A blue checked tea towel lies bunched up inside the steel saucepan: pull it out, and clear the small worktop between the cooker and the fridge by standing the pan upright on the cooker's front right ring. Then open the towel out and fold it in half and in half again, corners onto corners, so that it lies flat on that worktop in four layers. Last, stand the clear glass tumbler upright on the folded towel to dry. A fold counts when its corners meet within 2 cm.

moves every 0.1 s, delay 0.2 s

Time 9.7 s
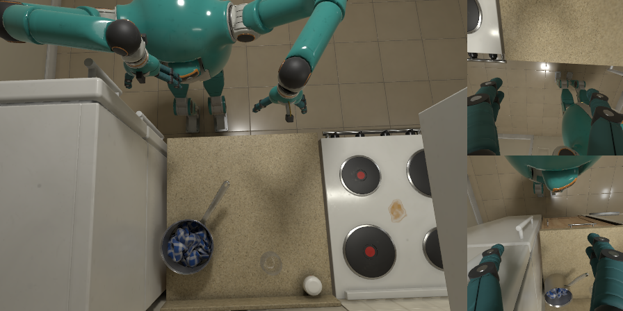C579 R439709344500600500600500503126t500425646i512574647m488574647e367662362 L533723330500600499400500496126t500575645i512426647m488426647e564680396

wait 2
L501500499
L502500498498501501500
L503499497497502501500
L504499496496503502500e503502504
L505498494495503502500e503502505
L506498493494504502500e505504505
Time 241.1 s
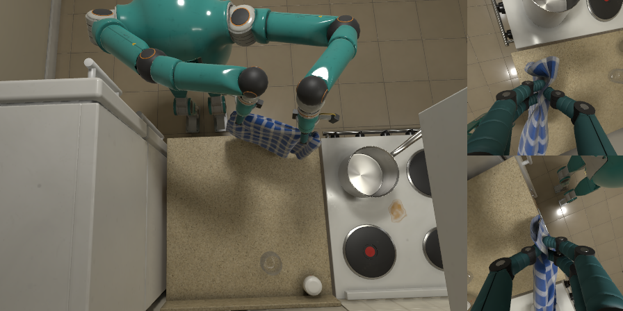C579 R503731331489599503527500596000t500490643i512504644m488502646e442696351 L553731313514596478480481404000t500505644i512493647m488487645e579706382

R496505509507486503500e502495506 L505506539498483502500e503496523
R496512510506486499500e486492491 L503512537500486501500e503504533
R495514511505486495500e473492478 L502515535501488500500e501502534
R495512511505488493500 L501513528501490500500e500500528
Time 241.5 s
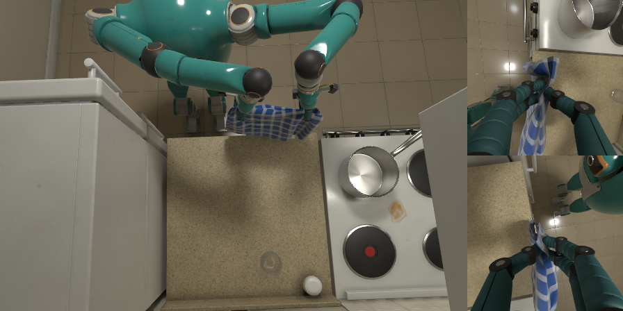C579 R502733335482598510505491599000t500490643i512504644m488502646e445696355 L555734330518596479504478403000t500505644i512493647m488487645e582705400

R496513508504492495500 L501513522502493500500
R499507504502496497500 L501507511501496500500
L502504504
hold
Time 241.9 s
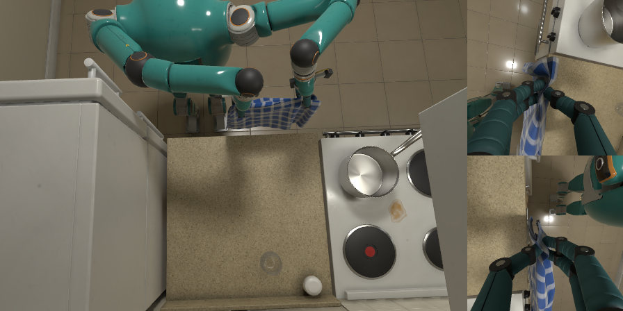C579 R500738340488598514488485598000t500490644i512504644m488502646e435693347 L555738342520596481516478404000t500505644i512493647m488487645e582706412

hold
hold
hold
hold
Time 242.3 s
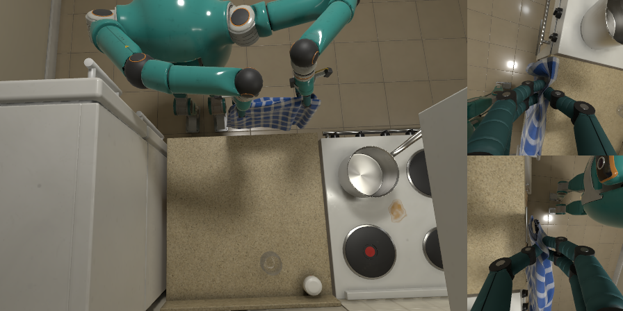C579 R501738340489598514487485598000t500490644i512504644m488502646e435694346 L555739342521596482517478404000t500505644i512493647m488487645e582706413

hold
hold
hold
hold
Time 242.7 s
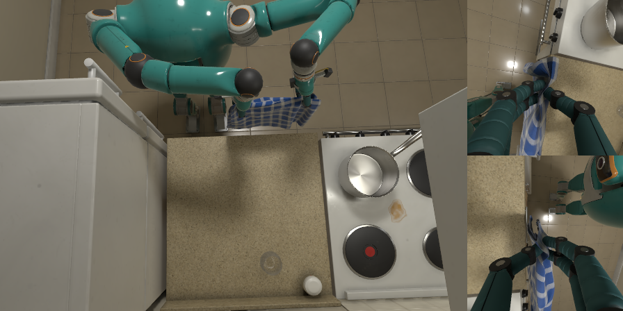C579 R501738340489598514487485598000t500490644i512504644m488502646e435694346 L555739342521596482517479404000t500505644i512493647m488487645e582706413

hold
hold
hold
hold
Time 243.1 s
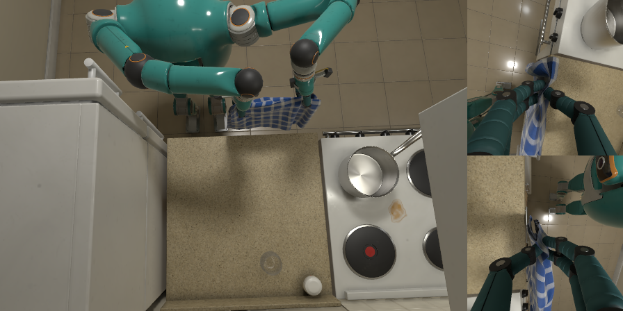C579 R501738340489598514487485598000t500490644i512504644m488502646e435694346 L556739342521596482517479404000t500505644i512493647m488487645e582706413

hold
hold
hold
hold
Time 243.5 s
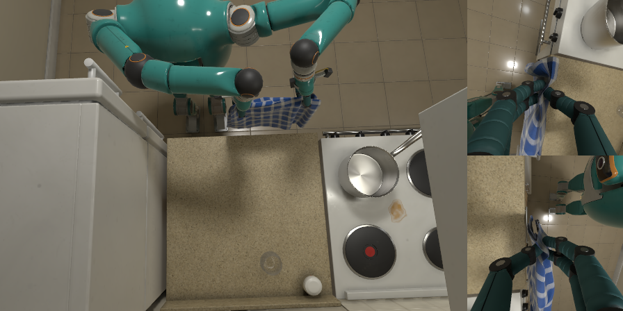C579 R501738340489598514487485598000t500490644i512504644m488502646e435694346 L556739342521596482517479404000t500505644i512493647m488487645e582706413

hold
hold
hold
hold
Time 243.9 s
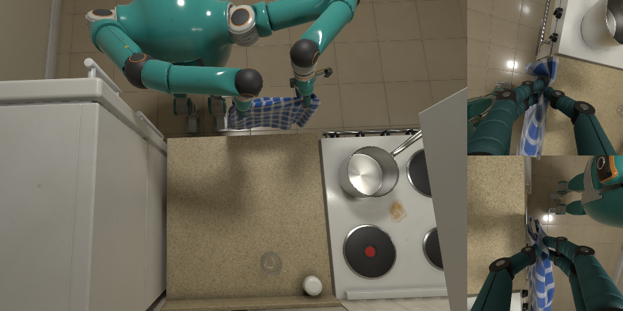C579 R501738340489598514487485598000t500490644i512504644m488502646e435694346 L555739342521596482517479404000t500505644i512493647m488487645e582706413

hold
hold
R499503498502501501500 L500506499500500495500
R499506497503501501500 L499512498501501490500
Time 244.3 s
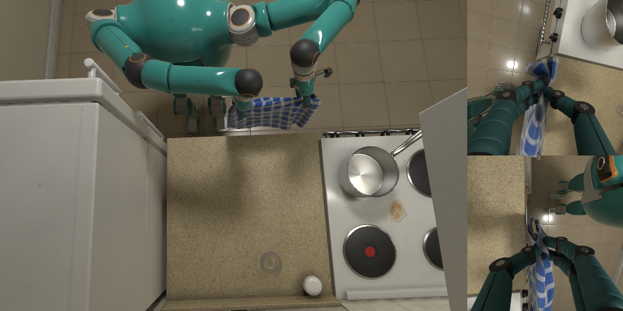C579 R501738340489598514487485598000t500490644i512504644m488502646e435694346 L555739342521596482517479404000t500505644i512493647m488487645e582706413

R499508497504500500500 L498515497501502487500
R500508497504500500500 L497517498501501486500
R500507498503501500500 L497516499501501487500
R500506498502501501500 L499512499501501490500
